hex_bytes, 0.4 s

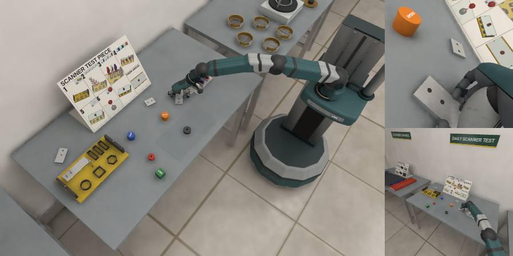R -12 1306 1018, 0 100 0, -100 0 0, 22, tips 17 21 106, 17 72 107, 6 44 67. Base. Camera 1301, 4 85 53, 100 -5 0

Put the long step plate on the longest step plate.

7FF8037B4800800800ED38008008008008008008008007EA800800800
